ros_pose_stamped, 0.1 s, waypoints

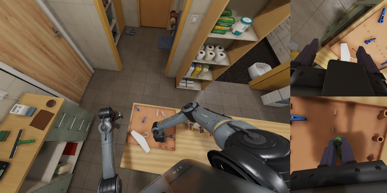R 146 -208 53, -14 -36 -92, -94 35 0, 18. L 453 96 267, 0 0 -100, 0 -100 0, 94. Base. Camera 211 -30 1042, 35 -21 -91, -51 -86 0
right_pose: {position: {x: 0.1458, y: -0.2076, z: 0.0525}, orientation: {x: 0.561, y: -0.805, z: 0.109, w: 0.161}}
right_gripper: {position: 0.0177}
left_pose: {position: {x: 0.4534, y: 0.0961, z: 0.2666}, orientation: {x: 1.000, y: 0.000, z: 0.000, w: 0.000}}
left_gripper: {position: 0.0940}
base: {forward: 0.0000, left: 0.0000, turn_left: 0.000}

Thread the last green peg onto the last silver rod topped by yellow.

right_pose: {position: {x: 0.1715, y: -0.2779, z: 0.0919}, orientation: {x: 0.560, y: -0.805, z: 0.110, w: 0.162}}
right_gripper: {position: 0.0087}
left_pose: {position: {x: 0.4534, y: 0.0957, z: 0.2665}, orientation: {x: 1.000, y: 0.000, z: 0.000, w: 0.000}}
base: {forward: 0.0002, left: -0.0007, turn_left: -0.001}
